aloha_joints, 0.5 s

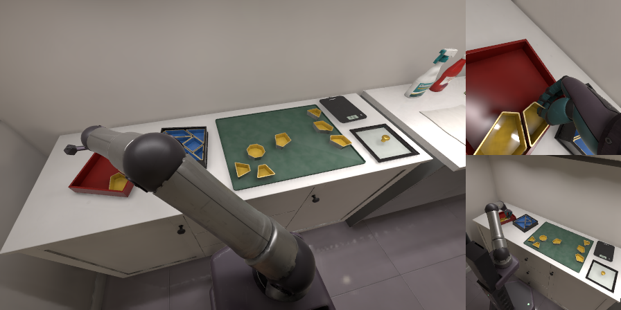R joints -53 51 -12 62 -15 46 52, 555 452 49, -13 -1 -99, 99 6 -13, 0, tips 14 40 124, 22 52 125, 5 52 125, -10 43 56, -22 41 51. Torso joints 671. Base. Camera 17 139 651, 62 -15 -77, -23 -97 0
[-0.919, 0.894, -0.206, 1.089, -0.265, 0.803, 0.914, 0.00, 0.014, 0.040, 0.124, 0.022, 0.052, 0.125, 0.005, 0.052, 0.125, -0.010, 0.043, 0.056, -0.022, 0.041, 0.051, 0.671, 0.000, 0.000, 0.000]

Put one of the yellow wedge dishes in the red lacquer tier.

[-0.920, 0.914, -0.210, 1.101, -0.267, 0.772, 0.924, 0.00, 0.015, 0.057, 0.116, 0.021, 0.043, 0.121, 0.005, 0.043, 0.120, -0.010, 0.044, 0.055, -0.021, 0.041, 0.052, 0.671, 0.000, 0.000, 0.000]
